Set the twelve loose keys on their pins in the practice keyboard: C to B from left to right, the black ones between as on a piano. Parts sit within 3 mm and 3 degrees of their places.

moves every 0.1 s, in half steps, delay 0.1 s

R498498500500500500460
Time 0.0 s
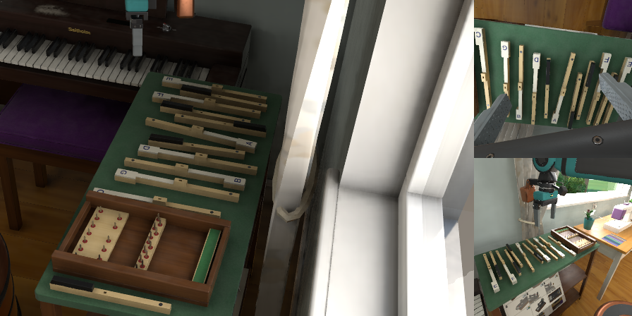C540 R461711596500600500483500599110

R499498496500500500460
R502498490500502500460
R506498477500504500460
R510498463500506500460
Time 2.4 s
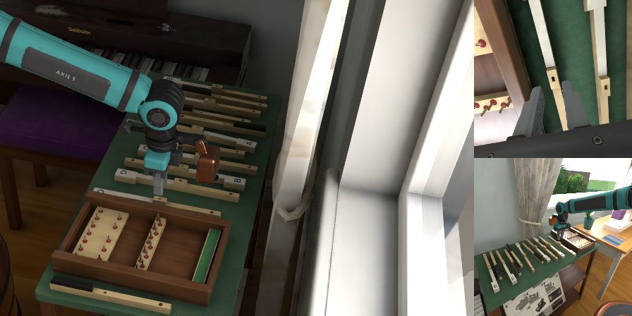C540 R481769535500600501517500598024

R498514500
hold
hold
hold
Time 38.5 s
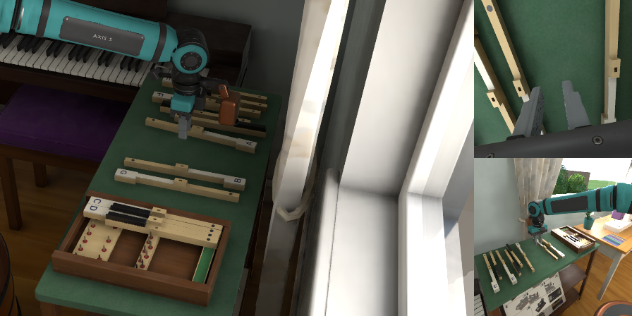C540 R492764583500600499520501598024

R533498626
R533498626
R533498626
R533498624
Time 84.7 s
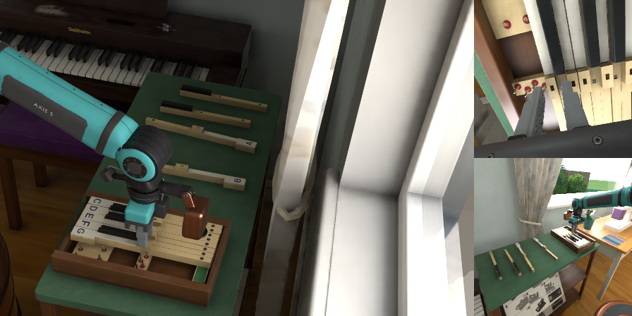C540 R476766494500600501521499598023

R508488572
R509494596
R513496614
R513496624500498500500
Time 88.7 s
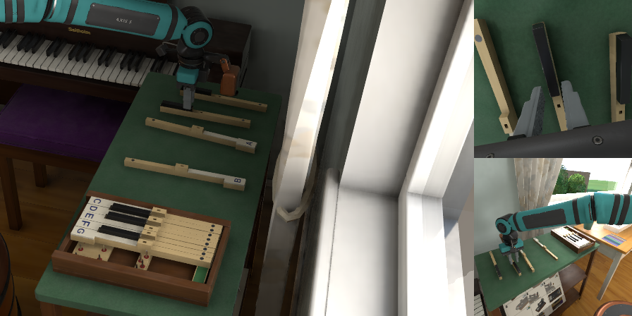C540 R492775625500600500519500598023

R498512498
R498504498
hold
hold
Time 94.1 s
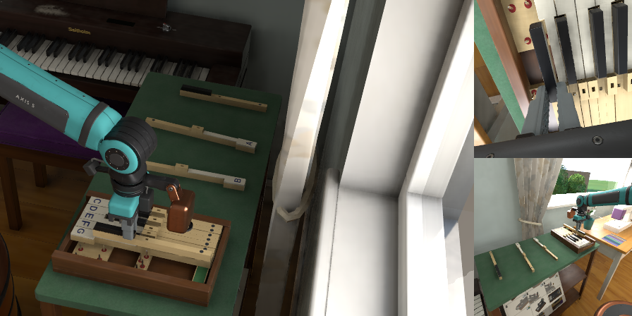C540 R469761492500600500521500598011

R497510503500500498500
R496510501
R498508500
R498508500
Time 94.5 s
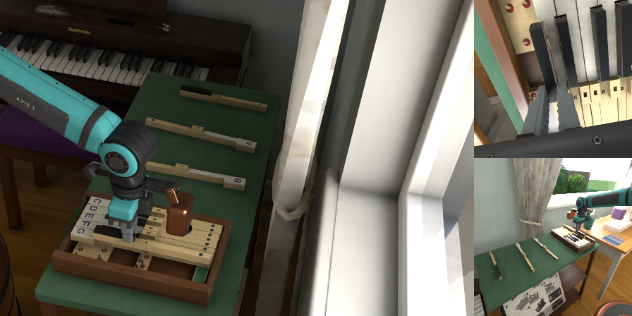C540 R469763492500600500521500598011

R498510502
R498510502
R498510502
R498510500
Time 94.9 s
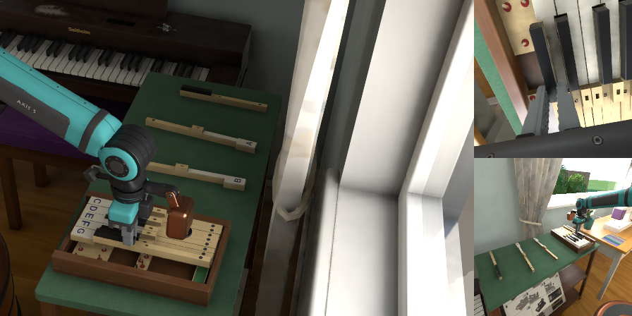C540 R469765492500600500521500598011

R498510500
R498510502
R498510502
R498510502
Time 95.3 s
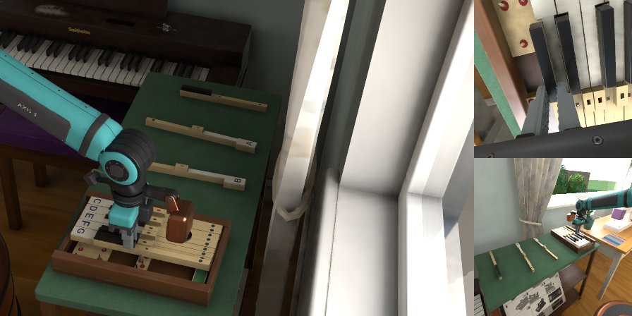C540 R469768492500600500521500598011

hold
hold
hold
R498498500500500500514
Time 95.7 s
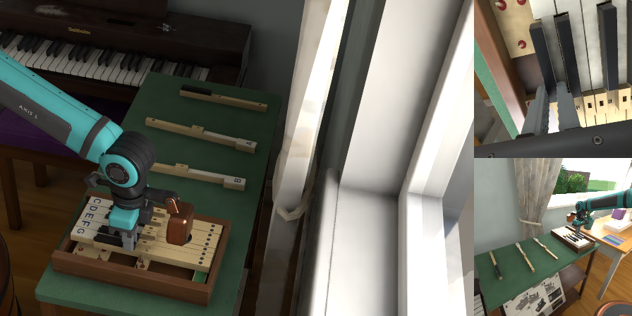C540 R469769492500600500521500598011

R498498500500500500505
R498496500
R499484504
R499468504500498500506
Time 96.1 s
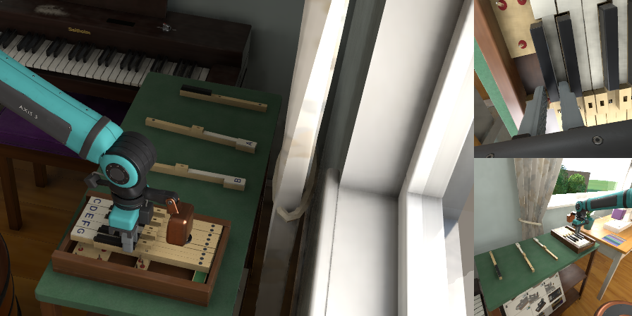C540 R469769492500600500521500598016

R501464514500490500500
R504472528500478500500
R512486549500462500500
R517492568500448500500
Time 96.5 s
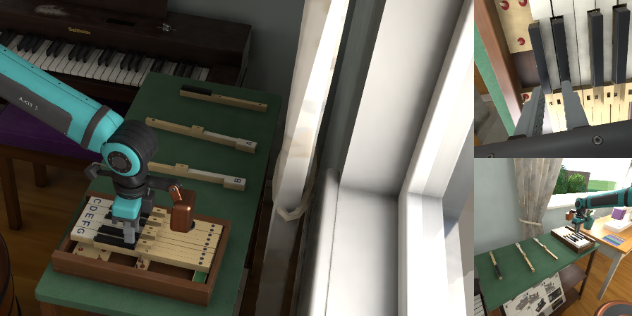C540 R470764495500600500512500599022

R521496585500436500500
R523496594500428500500
R525498598500424500500
R523498598502422500500
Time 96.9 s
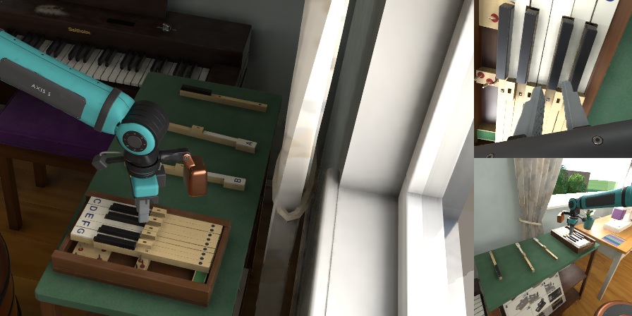C540 R474764511500600499470501595022

R524498597503424499500
R524496598503424499500
R526496598501424498500
R525498600500424500500
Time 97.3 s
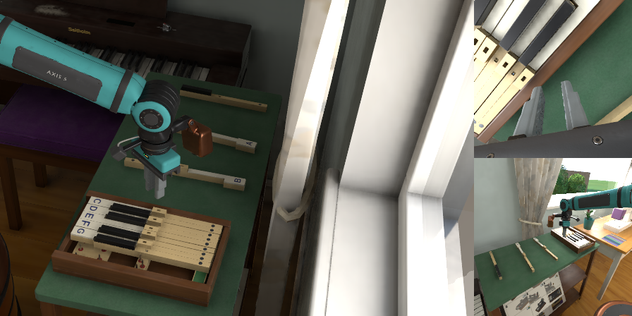C540 R478764527500600500432500573022

R525498599500424500500
R525498598501422502500
R526498596503422501500
R526498599502424499500
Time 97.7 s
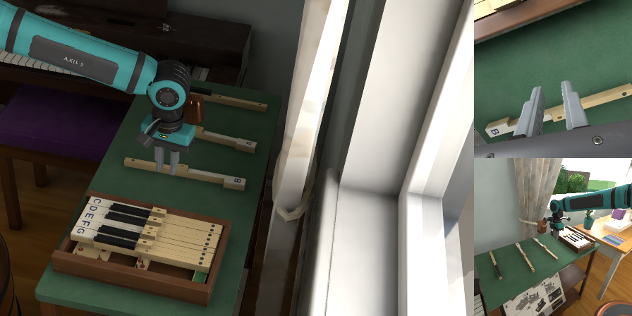C540 R484764547500600499403500524022

R526498599502424500500
R526498599502424500500
R525498596502424500500
R525496597500424500500
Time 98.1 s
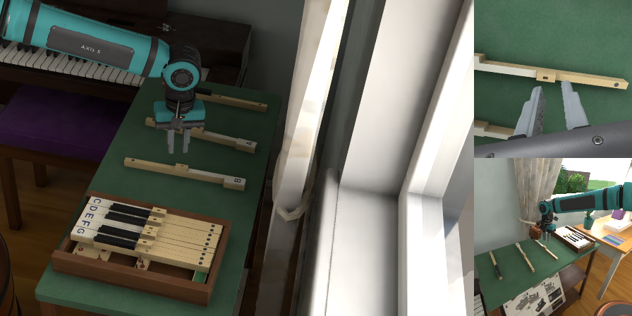C540 R489764566500600500403500474022

R525498597500424500500
R525498596500424500500
R523500596502424501500
R525504594502426501500
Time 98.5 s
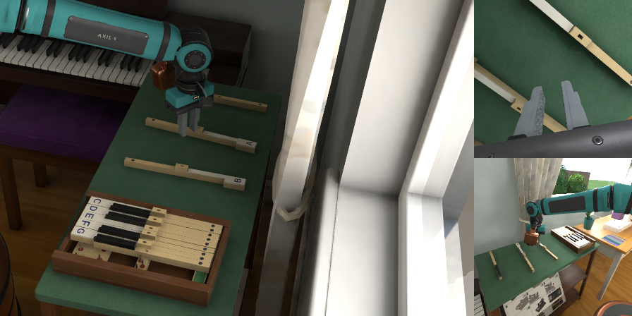C540 R494764582500600499424500435022

R523518587503432500500
R520536577502440499500
R515540556502456499500
R509534535500470500500
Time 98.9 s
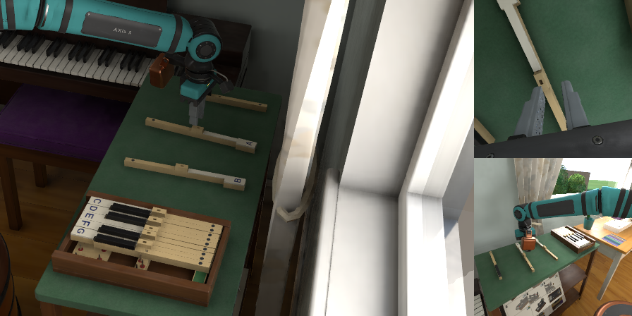C540 R499769600500600500464500407022

R503518516
R500506506
hold
hold
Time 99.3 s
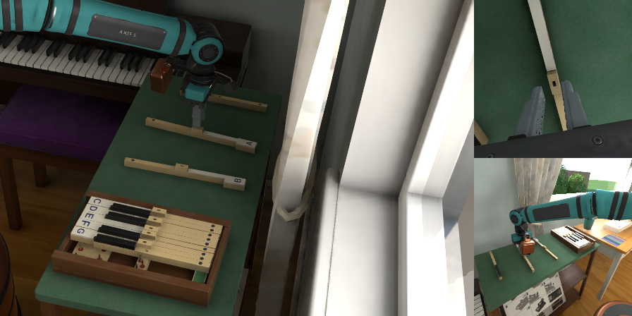C540 R500772604500600500473500404022

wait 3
R497498497
hold
R499496496
R499496498
hold
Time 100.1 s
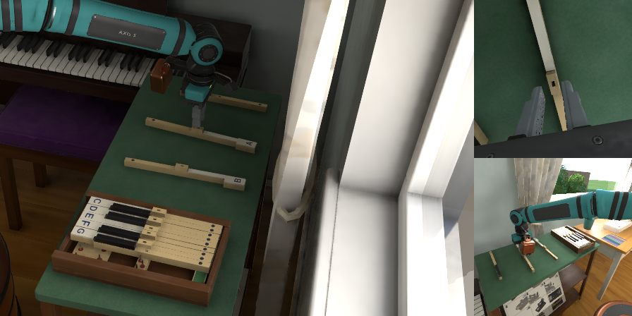C540 R500772603500600500473500404022

hold
R498506499
R498514499
R498522499500498500500
R498524499
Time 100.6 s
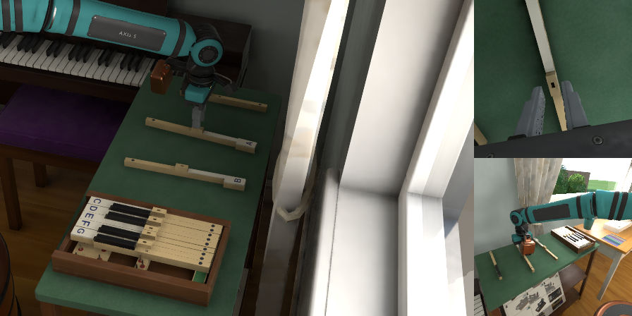C540 R500774603500600500473500404022

R498520499
R498514499
hold
hold
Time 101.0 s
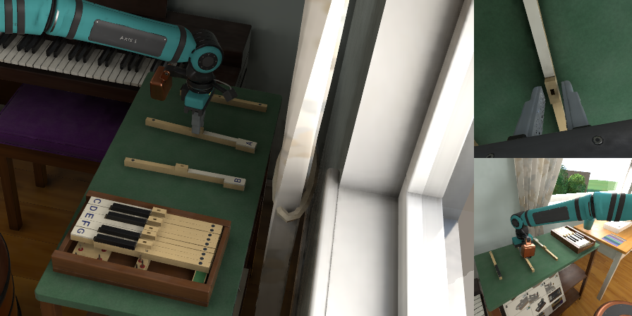C540 R500778603500600500473500404022

hold
R500496500500500500478
hold
hold
